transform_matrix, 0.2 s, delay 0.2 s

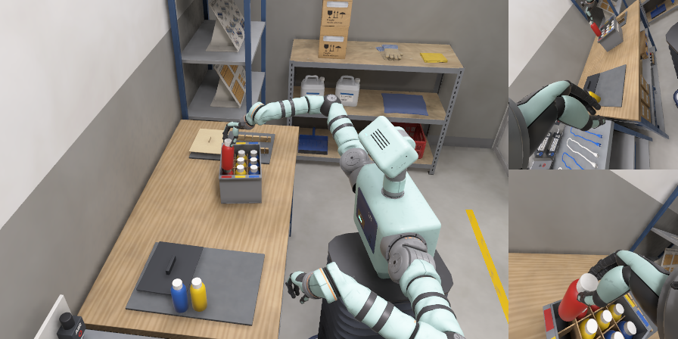R 500 -552 304, 38 18 -91, 55 -83 7, 25, tips 12 14 104, 18 52 106, 3 51 105. L 363 280 341, 4 -4 -100, -50 86 -6, 12, tips 12 -27 105, 17 -52 105, 4 -51 106. Base. Camera 554 993 1307, -8 -80 -60, -99 11 -1
right matrix: 0.739 0.554 0.382 0.500 0.528 -0.829 0.182 -0.552 0.418 0.067 -0.906 0.304; gripper: 0.025; thumb: 0.012 0.014 0.104; index: 0.018 0.052 0.106; middle: 0.003 0.051 0.105
left matrix: -0.865 -0.501 0.045 0.363 -0.502 0.864 -0.039 0.280 -0.019 -0.056 -0.998 0.341; gripper: 0.012; thumb: 0.012 -0.027 0.105; index: 0.017 -0.052 0.105; middle: 0.004 -0.051 0.106
base: 0.000 0.000 0.000

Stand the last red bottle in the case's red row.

right matrix: 0.738 0.554 0.384 0.499 0.524 -0.830 0.190 -0.554 0.424 0.062 -0.903 0.282; gripper: 0.010; thumb: 0.014 0.033 0.101; index: 0.018 0.040 0.102; middle: 0.004 0.046 0.103
left matrix: -0.865 -0.501 0.045 0.363 -0.502 0.864 -0.040 0.280 -0.019 -0.057 -0.998 0.341; index: 0.018 -0.052 0.105; middle: 0.004 -0.052 0.106
